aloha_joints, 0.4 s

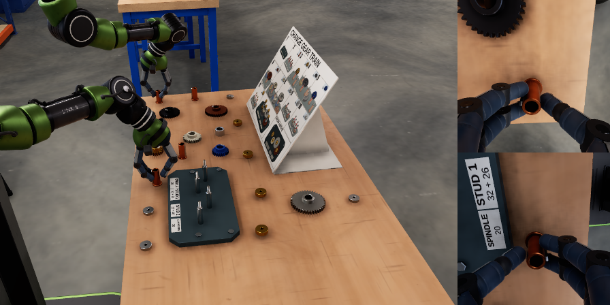R joints -48 -8 92 -33 -59 -122, 367 24 36, 0 1 -100, -100 -2 0, 14, tips 0 -17 145, 12 14 146, -12 14 146. L joints 40 11 70 -29 -109 -49, 354 514 37, 0 0 -100, -99 11 0, 11, tips 0 14 146, 12 -14 147, -12 -13 147. Torso joints 845. Base. Camera 469 -949 698, 7 84 -53, 99 -10 -2
[0.693, 0.200, 1.230, -0.514, -1.907, -0.860, 0.08, 0.000, 0.014, 0.146, 0.012, -0.014, 0.147, -0.012, -0.013, 0.147, -0.843, -0.139, 1.612, -0.580, -1.030, -2.126, 0.11, 0.000, -0.017, 0.145, 0.012, 0.014, 0.146, -0.012, 0.014, 0.146, 0.845, 0.000, 0.000, 0.000]

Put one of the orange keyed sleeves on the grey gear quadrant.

[0.692, 0.200, 1.229, -0.514, -1.907, -0.860, 0.00, 0.000, 0.002, 0.141, 0.012, -0.005, 0.143, -0.012, -0.006, 0.144, -0.843, -0.138, 1.612, -0.580, -1.030, -2.126, 0.00, 0.000, -0.013, 0.144, 0.012, 0.010, 0.146, -0.012, 0.011, 0.146, 0.845, 0.000, 0.000, 0.000]
